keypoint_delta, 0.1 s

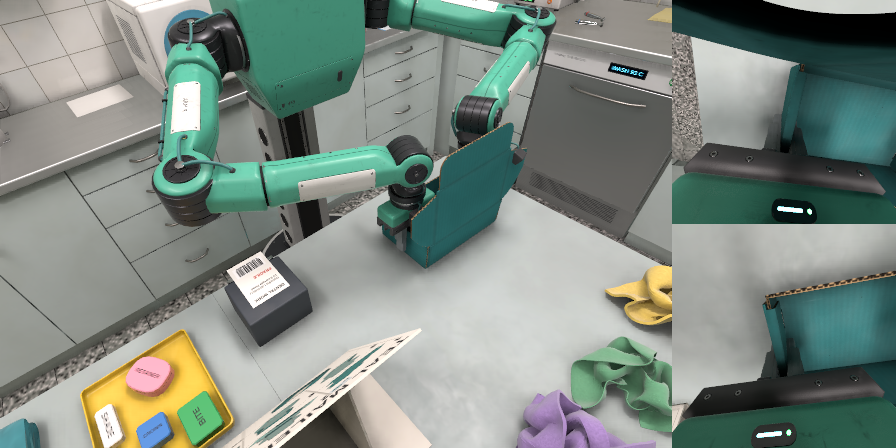R 89 595 560, 0 100 1, 81 0 58, 9. L 256 596 687, 5 100 -6, -82 1 -58, 9. Camera 625, -7 68 73, 100 10 0

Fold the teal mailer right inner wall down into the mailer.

R491503475503500504496500497 L493502473504500501497500494
